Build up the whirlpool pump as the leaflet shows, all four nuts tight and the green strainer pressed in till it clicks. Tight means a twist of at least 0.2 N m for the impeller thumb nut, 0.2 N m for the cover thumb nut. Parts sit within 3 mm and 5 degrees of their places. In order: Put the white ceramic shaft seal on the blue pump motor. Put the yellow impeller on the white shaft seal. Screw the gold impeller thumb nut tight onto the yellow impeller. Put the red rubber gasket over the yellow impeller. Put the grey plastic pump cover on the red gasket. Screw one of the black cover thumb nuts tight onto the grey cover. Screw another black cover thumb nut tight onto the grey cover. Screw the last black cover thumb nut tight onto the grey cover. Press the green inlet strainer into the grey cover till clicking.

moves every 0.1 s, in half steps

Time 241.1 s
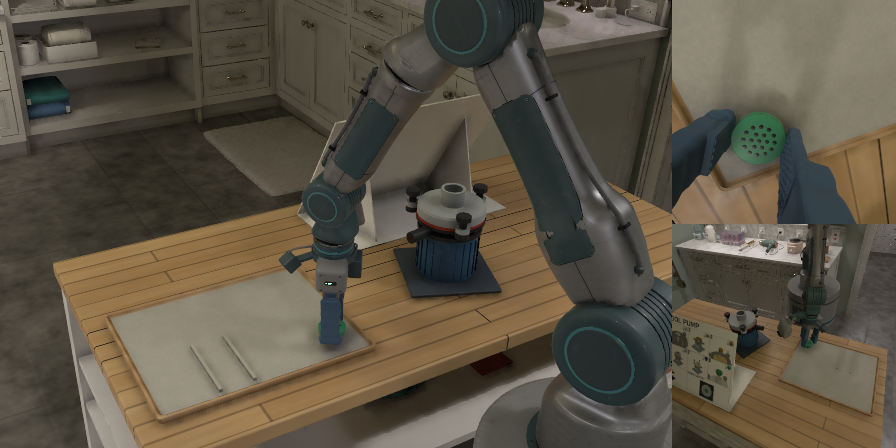C528 R500689523501599514507486599044e541548477

hold
hold
R503492497
R503480497500500500490
R503466497
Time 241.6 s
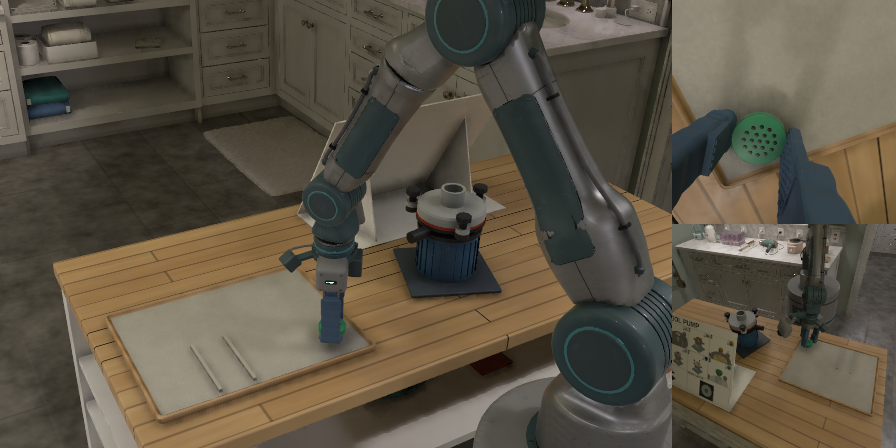C528 R500689523501599514507486599044e541547476

R502456500
R502454500
R500458502
R502470500
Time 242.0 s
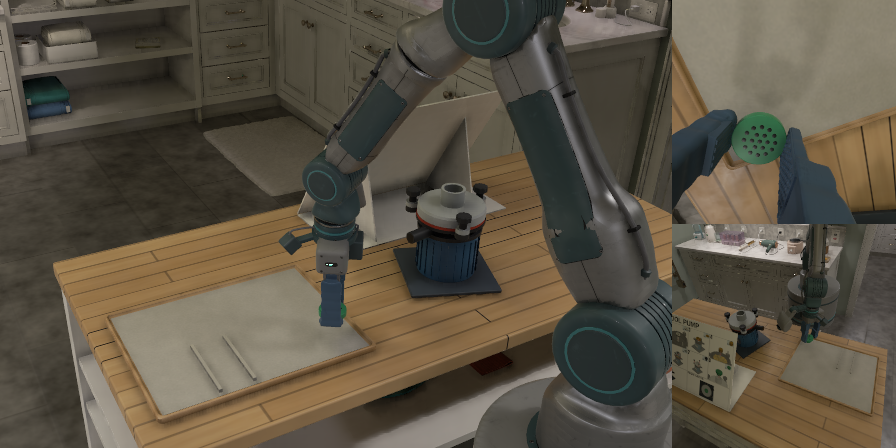C528 R500680523501599514507486599043e546544472

hold
hold
hold
hold
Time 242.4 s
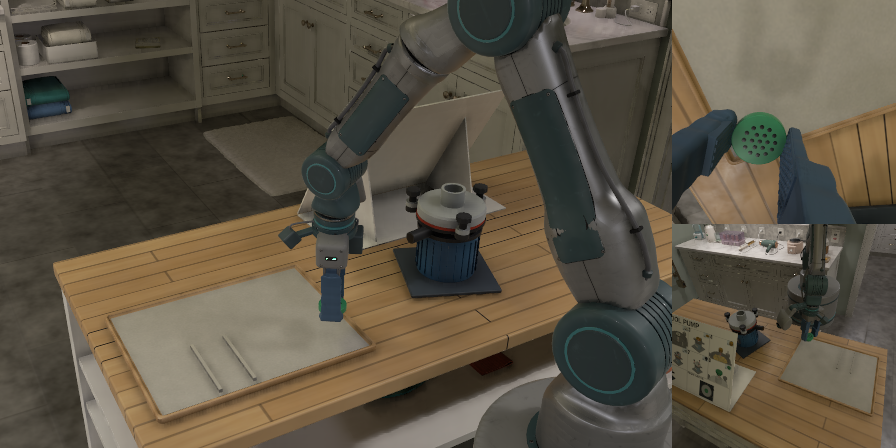C528 R500678523501599514507486599043e546543471

hold
hold
hold
R502498502
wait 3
R511476504
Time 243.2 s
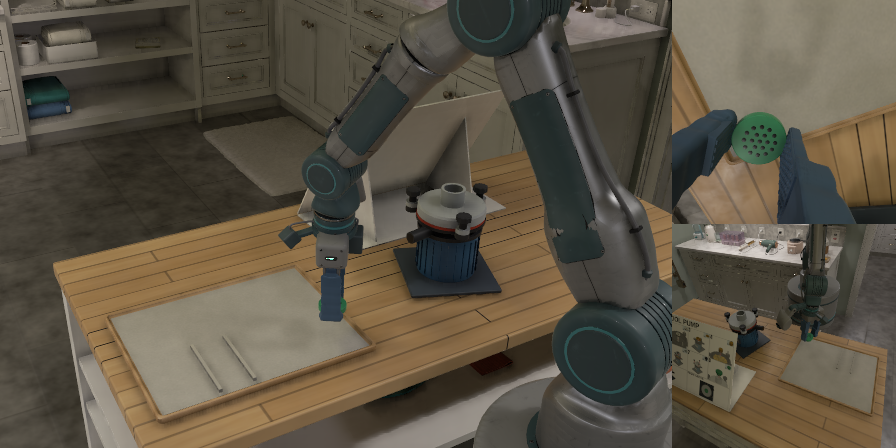C528 R500678523501599514507486599043e546543472

R521452512500502500500
R542426533500506500500
R559418552500510500500
R571414568500512500500
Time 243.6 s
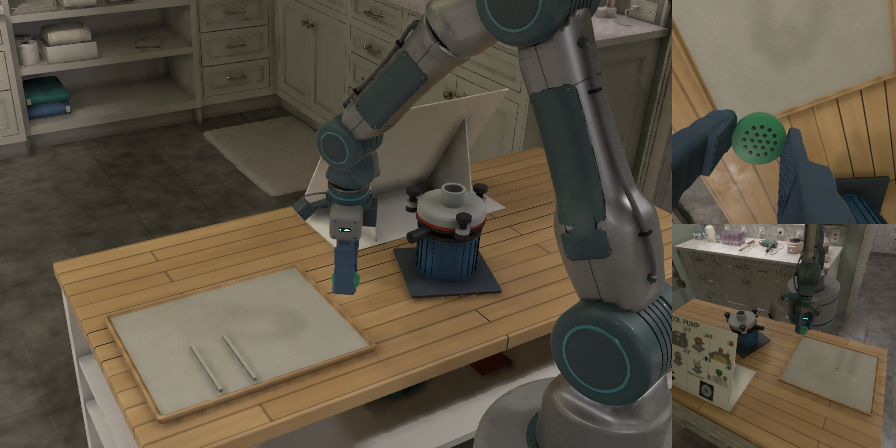C528 R507666529501599514511486598043e555539469

R575414569500512500500
R576412571500512498500
R578414573502512498500
R578422575502512498500
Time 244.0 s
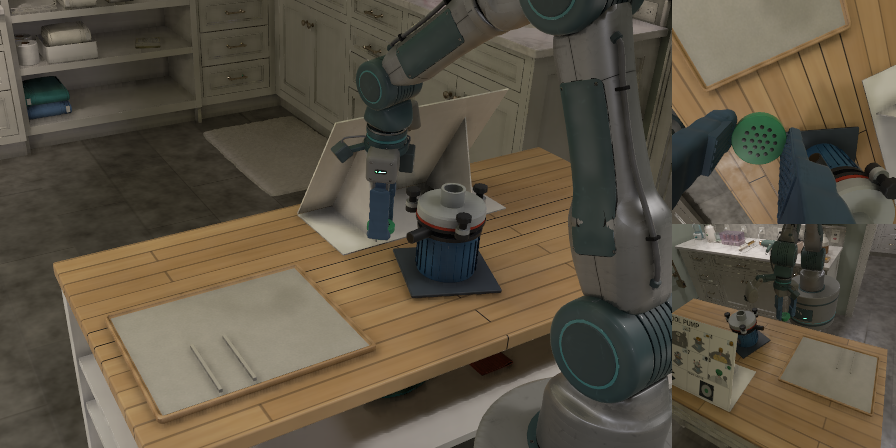C528 R522649543502599513519487597043e565536467

R581432578502512498500
R584444583502512498500
R588458589502512498500
R590474590502512498500
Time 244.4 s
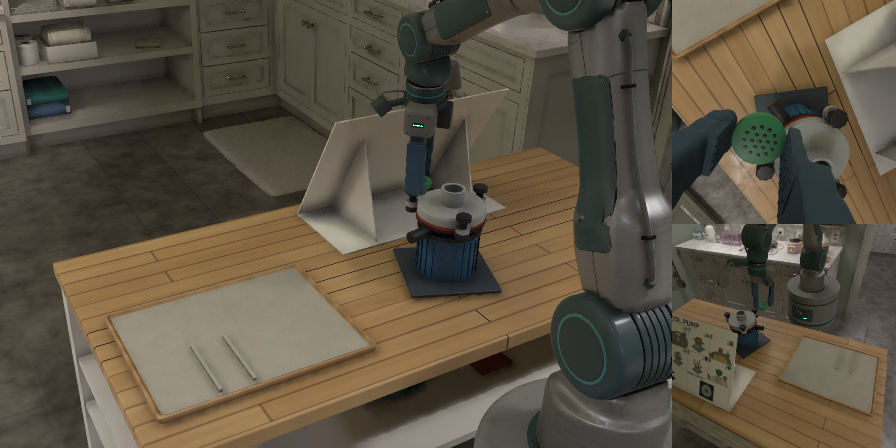C528 R538638560503599513527487595043e570536471

R590490588502512498500
R579508576502510500500
R560524558502508500500
R534536531
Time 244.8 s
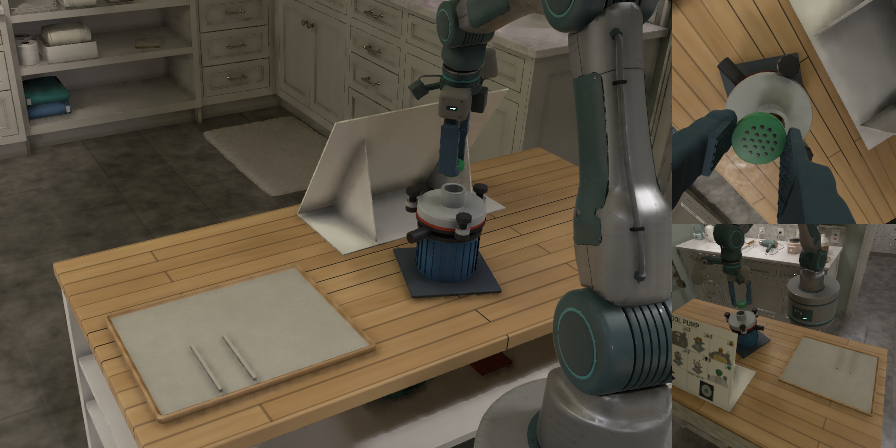C528 R553638574504599512533487593043e573540481

R513540511502502498500
R502526500
R497510497
hold
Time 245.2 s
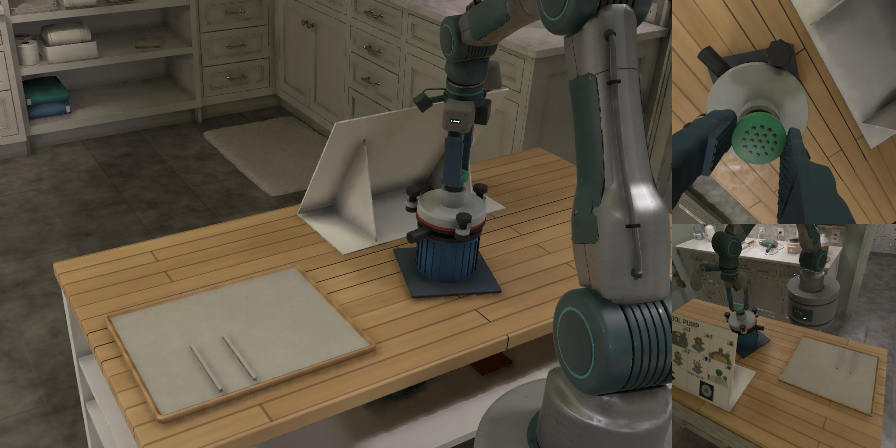C528 R556644577505599513534486593043e573542484

R499498496
hold
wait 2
R497498497
hold
